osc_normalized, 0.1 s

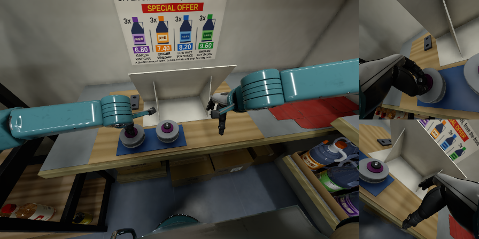R 417 -191 173, 0 0 -100, 100 -1 0, 96, tips 15 -12 123, 24 105 125, 6 106 125. L 473 133 104, 0 -2 -100, -88 -48 1, 28, tips 14 -25 124, 24 -67 126, 7 -68 125. Base. Camera 130 -13 525, 65 -11 -75, -16 -99 0

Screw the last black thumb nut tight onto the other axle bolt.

[0.000, 0.000, 0.000, 0.000, 0.000, 0.000, -1.00, 0.000, 0.000, 0.000, 0.000, 0.000, 0.000, 0.000, 0.000, 0.000, 0.006, 0.001, 0.000, -0.003, -0.005, 0.311, 0.76, 0.004, 0.028, 0.001, 0.001, -0.026, 0.001, 0.000, 0.007, 0.000, 0.000, 0.000, 0.000]
